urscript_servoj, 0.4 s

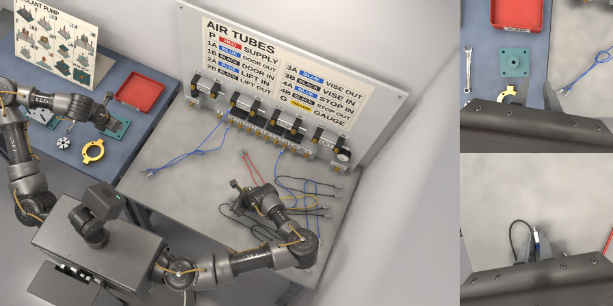R joints 102 59 -118 120 -50 6 -113, 448 -288 17, 6 40 -91, 99 -15 0, 12. L joints 127 40 -110 127 -71 6 -15, 495 239 201, 34 -7 -94, -20 -98 0, 28. Torso joints 656. Base. Camera -132 -440 1692, 42 14 -90, 40 -92 5
servoj([1.7876, 1.0367, -2.0642, 2.0896, -0.8640, 0.1092, -1.9635]) # right
rq_move(226) # right
servoj([2.2241, 0.6910, -1.9199, 2.2212, -1.2428, 0.1006, -0.2547]) # left
rq_move(190) # left
set_torso([0.656])
set_base([0.000, 0.000, 0.0000])

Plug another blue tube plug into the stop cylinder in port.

servoj([1.8835, 1.1100, -2.0394, 2.0921, -0.9558, 0.1968, -1.9686]) # right
rq_move(254) # right
servoj([2.2247, 0.6909, -1.9196, 2.2224, -1.2430, 0.1007, -0.2533]) # left
set_base([0.000, 0.000, 0.0005])
